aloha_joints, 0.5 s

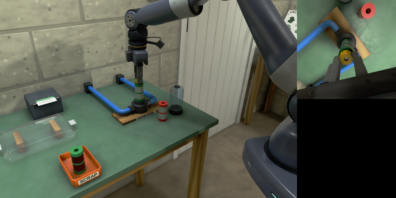R joints 49 48 58 0 73 -54, 435 -426 954, 1 0 -100, -9 100 0, 28. Torso joints 483. Base. Camera 555 407 1305, -17 -87 -47, -98 19 -1
[0.851, 0.841, 1.021, 0.003, 1.273, -0.947, 0.26, 0.483, 0.000, 0.000, 0.000]

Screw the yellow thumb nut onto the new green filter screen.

[0.851, 0.845, 1.026, 0.001, 1.274, 0.094, 0.00, 0.482, 0.000, 0.000, 0.000]
